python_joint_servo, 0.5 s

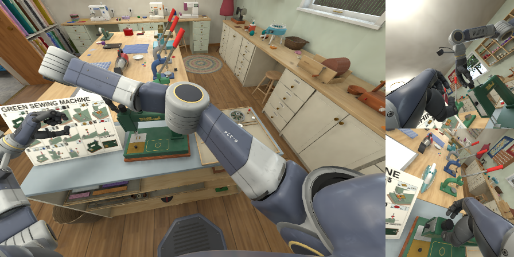R joints -38 99 -84 21 52 -92 75, 577 198 275, 0 0 -100, 94 -34 0, 39, tips 14 18 124, 24 72 125, 5 72 125, -10 41 60, -21 40 54. L joints 63 48 -30 59 126 -93 -75, 515 364 273, 46 -79 -41, -23 34 -91, 12, tips 17 -28 106, 17 -66 108, 6 -43 74, -10 -40 66, -21 -39 59. Torso joints 644. Base. Head -11 50. Camera 110 -12 621, 63 -13 -76, -20 -98 0
right.servo_j([-0.659, 1.726, -1.470, 0.368, 0.899, -1.597, 1.309])
right.gripper.move(0.039)
right.move_thumb(0.014, 0.018, 0.124)
right.move_index(0.024, 0.072, 0.125)
right.move_middle(0.005, 0.072, 0.125)
right.move_ring(-0.010, 0.041, 0.060)
right.move_little(-0.021, 0.040, 0.054)
left.servo_j([1.095, 0.845, -0.518, 1.034, 2.202, -1.618, -1.314])
left.gripper.move(0.012)
left.move_thumb(0.017, -0.028, 0.106)
left.move_index(0.017, -0.066, 0.108)
left.move_middle(0.006, -0.043, 0.074)
left.move_ring(-0.010, -0.040, 0.066)
left.move_little(-0.021, -0.039, 0.059)
torso.move(0.644)
base.move(0.000, 0.000, 0.000)
head.move(-0.200, 0.869)

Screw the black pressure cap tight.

right.servo_j([-0.581, 1.709, -1.468, 0.507, 0.920, -1.570, 1.284])
right.gripper.move(0.038)
right.move_thumb(0.015, 0.020, 0.124)
right.move_index(0.024, 0.073, 0.125)
right.move_middle(0.006, 0.073, 0.126)
right.move_ring(-0.010, 0.041, 0.063)
right.move_little(-0.021, 0.039, 0.058)
left.servo_j([1.094, 0.835, -0.521, 1.023, 2.198, -1.625, -1.333])
left.move_middle(0.006, -0.044, 0.073)
torso.move(0.652)
